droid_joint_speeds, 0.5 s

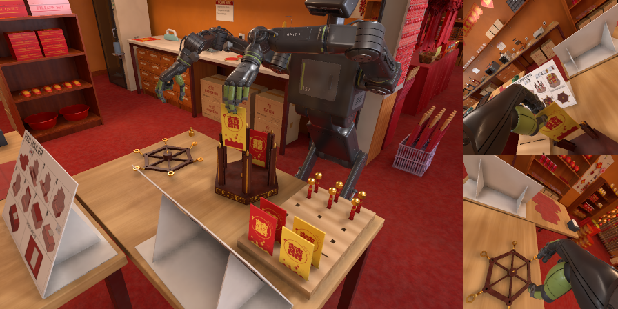R joints 126 66 -117 101 71 -77 67, 523 -400 244, 1 1 -100, 86 -51 0, 52, tips 15 13 124, 24 81 126, 6 80 125, -10 40 66, -21 39 59. L joints 120 5 -103 82 75 -83 90, 559 -37 306, 15 3 -99, -96 -21 -15, 0, tips 16 -42 123, 22 -55 125, 4 -55 126, -10 -40 66, -22 -39 60. Torso joints 408. Base. Camera 1169 531 626, -63 -59 -50, -68 73 0

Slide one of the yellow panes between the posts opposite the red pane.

[0.00, 0.00, 0.00, 0.00, 0.00, 0.00, 0.00, 0.46, 0.000, 0.000, 0.000, 0.000, 0.000, 0.000, 0.000, 0.000, 0.000, 0.000, 0.000, 0.000, 0.000, 0.000, 0.000, 0.00, 0.00, 0.00, 0.00, 0.00, 0.00, 0.00, 1.00, 0.000, 0.000, 0.000, 0.000, 0.000, 0.000, 0.000, 0.000, 0.000, 0.000, 0.000, 0.000, 0.000, 0.000, 0.000, 0.000, 0.000, 0.000, 0.000]
